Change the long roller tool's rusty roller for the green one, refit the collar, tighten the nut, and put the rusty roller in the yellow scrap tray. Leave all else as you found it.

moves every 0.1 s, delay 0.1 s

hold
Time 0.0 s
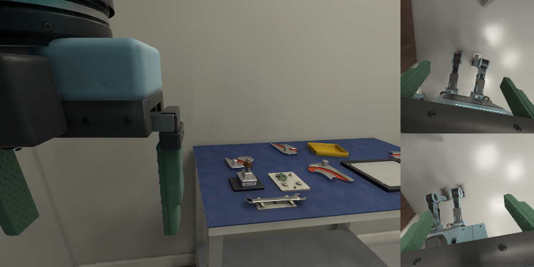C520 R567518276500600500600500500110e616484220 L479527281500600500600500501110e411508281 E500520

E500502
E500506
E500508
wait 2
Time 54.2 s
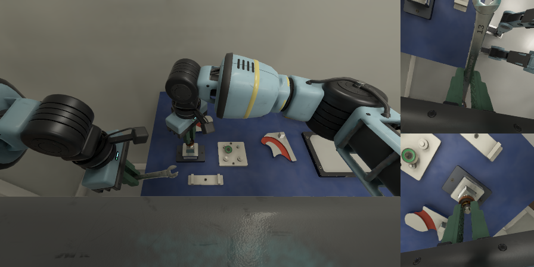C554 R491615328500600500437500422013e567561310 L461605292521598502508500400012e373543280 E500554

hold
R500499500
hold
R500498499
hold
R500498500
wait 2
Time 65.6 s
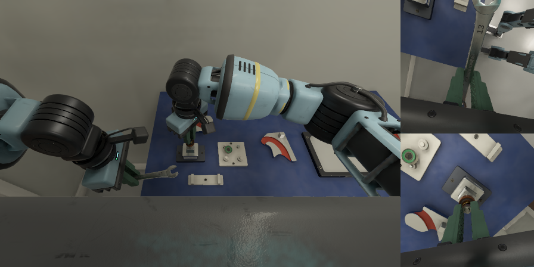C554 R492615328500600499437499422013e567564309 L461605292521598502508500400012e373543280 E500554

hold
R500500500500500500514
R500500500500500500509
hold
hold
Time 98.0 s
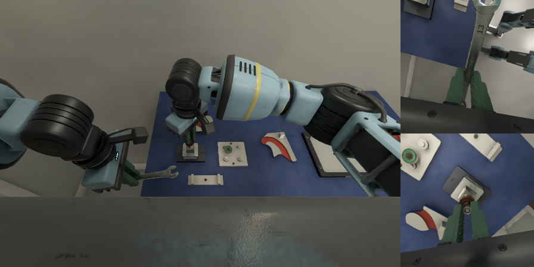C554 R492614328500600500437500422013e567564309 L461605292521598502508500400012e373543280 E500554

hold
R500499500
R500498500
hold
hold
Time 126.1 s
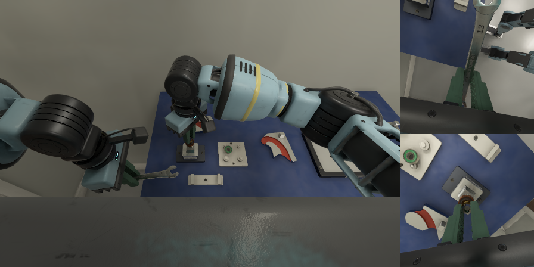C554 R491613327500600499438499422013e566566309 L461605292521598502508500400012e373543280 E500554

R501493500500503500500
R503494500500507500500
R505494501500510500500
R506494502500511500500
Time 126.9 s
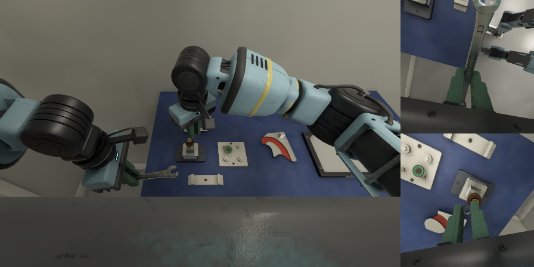C554 R497608328499600500417499444013e570566309 L461605291521598502508500400012e373543280 E500554

R511499502499515499500
R511500502499515499500
R511501502500515500500e512496500
R512501501501516500500e515490501
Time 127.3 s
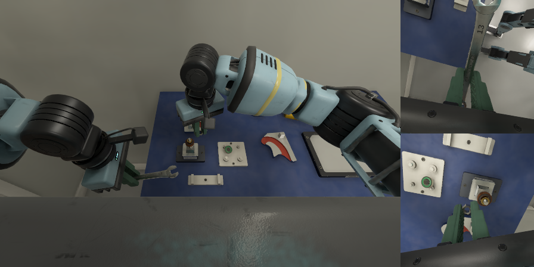C554 R501608329500600499408499462013e574566308 L461605292521598502508500400012e373543280 E500554

R512501501500516500500e513493499
R513501501500516500500
R513502502500517500500
R513504502500518500500
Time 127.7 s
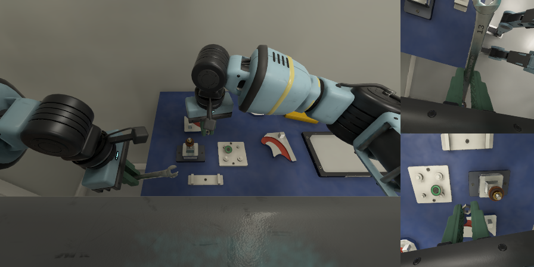C554 R507609330500600500401500490013e580565308 L461605292521598502508500400012e373543281 E500554

R513503502500517500500
R513503503500517500500
R513504502500518500500
R513504502500518500500
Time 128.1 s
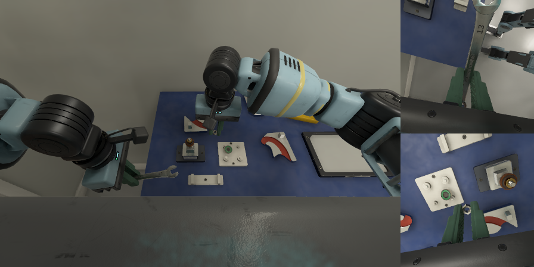C554 R512610331499600500401499513013e585567306 L461605292521598502508500400012e373543280 E500554

R513504502500518500500
R512504502500518500500
R512505502500518500500
R512505502500518500500
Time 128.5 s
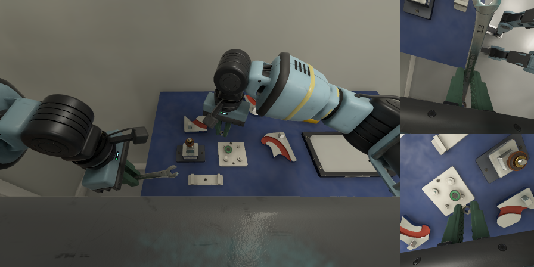C554 R518612332499600500408499540013e589569304 L461605292521598502508500400012e373543280 E500554

R512506502500518500500
R512506502500517499500
R512507502499517500500
R511507502500517500500
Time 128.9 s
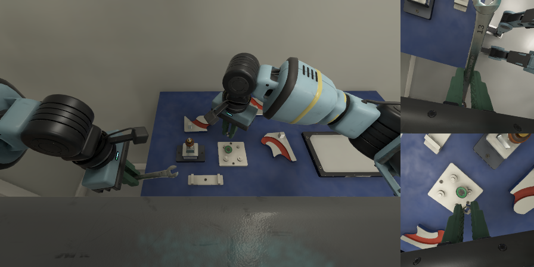C554 R523615333499600500424500565013e593571302 L461605292521598502508500400012e373543280 E500554

R511508503500517500500
R510508502500517500500
R510508502500517500500
R509508501500516500500
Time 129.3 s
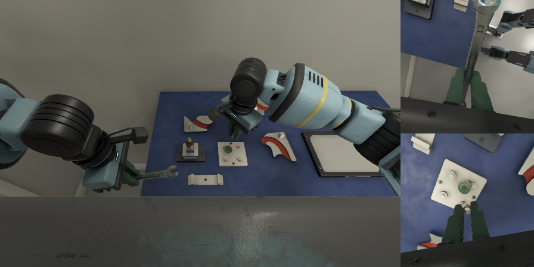C554 R528619334499600500443500582013e596573299 L461605292521598502508500400012e373543281 E500554

R509508501500515500500
R508508501500515500500
R507508500500515500500
R506509500500514499500
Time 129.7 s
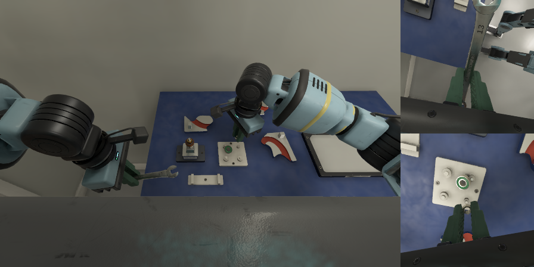C554 R531622334499600500463500593013e598576297 L461605292521598502508500400012e373543281 E500554

R505509501500513499500
R505509500500513500500
R504509500500513500500
R503508500500512500500
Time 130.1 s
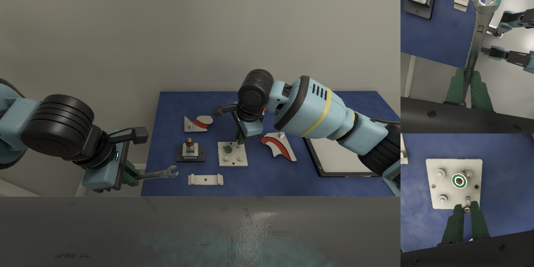C554 R533626335500600500482500598013e599578295 L461605292521598502508500400012e373543280 E500554

R501508500500510500500e502502499
R501508500500510500500
R500507500500509500500
R500506500500508500500
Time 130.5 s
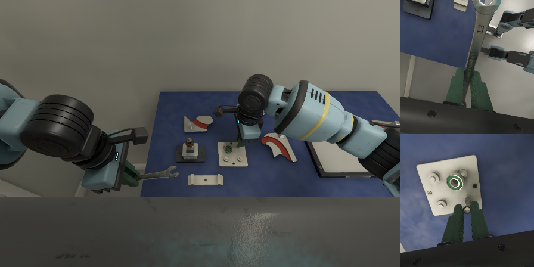C554 R534629334500600500495500600013e600580295 L461605291521598502508500400012e373543280 E500554

hold
hold
hold
R500501501
R500503501
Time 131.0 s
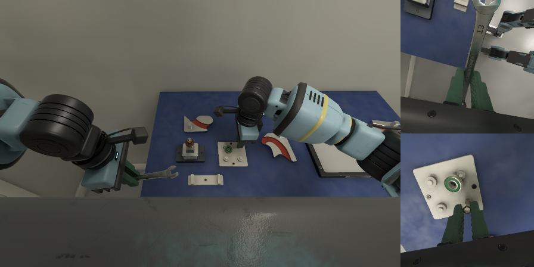C554 R534630334500600500499500600013e599580294 L461605291521598502508500400012e373543280 E500554

R500505500
R500505500
R500504501
R500504501
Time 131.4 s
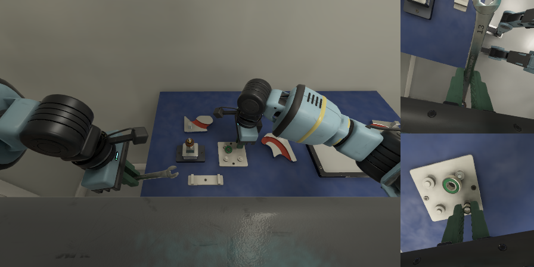C554 R534632335500600500499500600013e599581294 L461605291521598502508500400012e373543280 E500554

R500504500
R500504499
R500503499
R500503500
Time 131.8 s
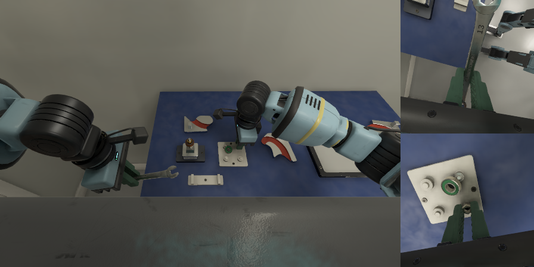C554 R534634335500600500499500600013e599582294 L461605291521598502508500400012e373543280 E500554

R500503501
hold
R500500500
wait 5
R500500500500500500514
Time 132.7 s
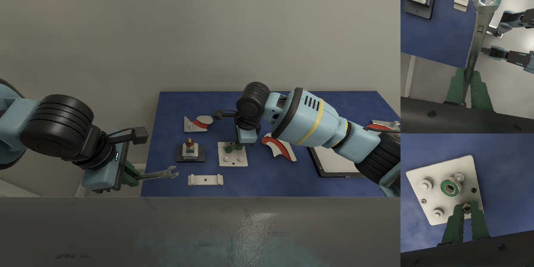C554 R533634335500600500499500600013e599582294 L461605291521598502508500400012e373543280 E500554

R501500500500501500509
hold
R500500500
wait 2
R500496500
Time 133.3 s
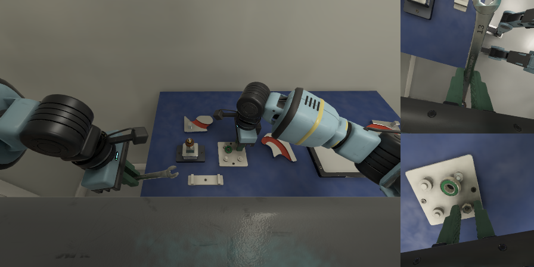C554 R534634335500600500500500600022e599582294 L461605291521598502508500400012e373543280 E500554

R500490500
R500486500
R499486499
R498485499
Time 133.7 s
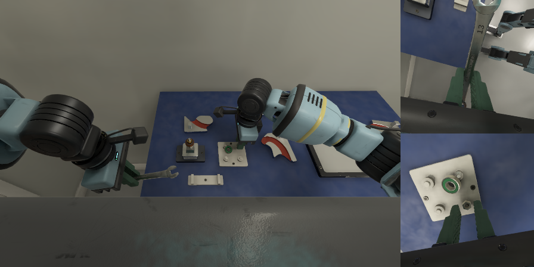C554 R534630335500600500500500600022e599580294 L461605291521598502508500400012e373543280 E500554

R498483500500500500503
R496482500
R494481499
R492481499
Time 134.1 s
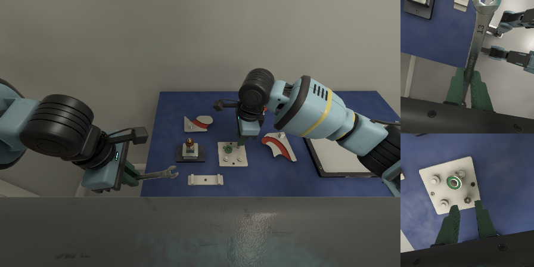C554 R532621334500600500500500600025e598577296 L461605291521598502508500400012e373543280 E500554

R491482499
R489483499e494487509
R486483499500500500503e493482511
R483485498e490485511
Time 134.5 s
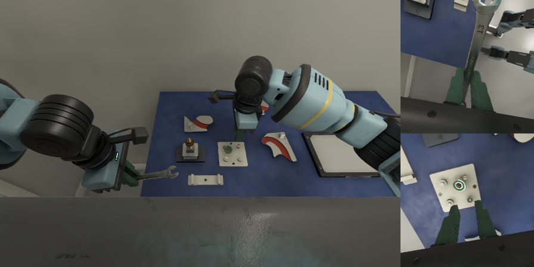C554 R528614334500600500500500600025e595572300 L461605291521598502508500400012e373543280 E500554

R481487497e487487510
R480489496e485490509
R479490497e485487509
R478493496e485486510
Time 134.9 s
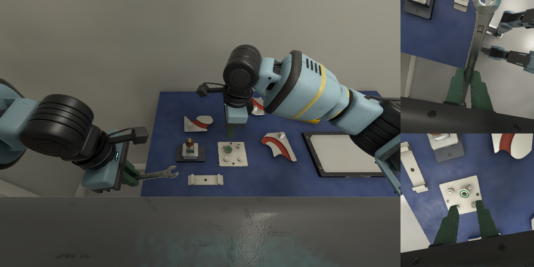C554 R519609332500600500500500600028e589567304 L461605291521598502508500400012e373543280 E500554

R477493497e483489509
R477496497
R477497496
R478499496
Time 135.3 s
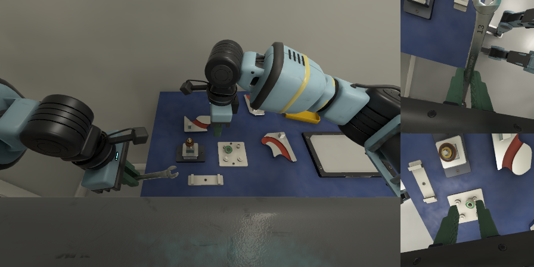C554 R508606331500600500500500600028e581564308 L461605291521598502508500400012e373543280 E500554

R478499497
R479501497
R480503498
R481505498
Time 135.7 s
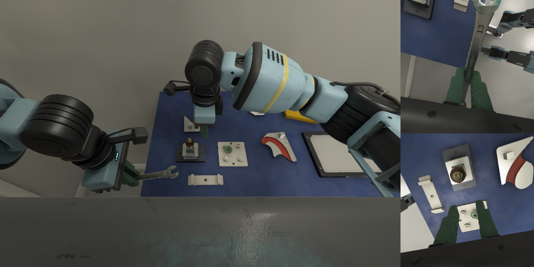C554 R499607329500600500500500600028e572564309 L461605291521598502508500400012e373543280 E500554

R483507497
R486510498
R490513499
R494515499
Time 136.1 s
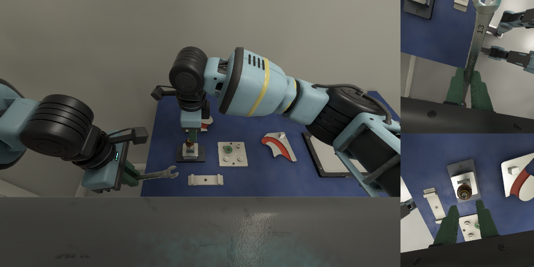C554 R493610328500600500500500600028e567566309 L461605291521598502508500400012e373543280 E500554

R497515499
R499513499
R500511499
R500507500
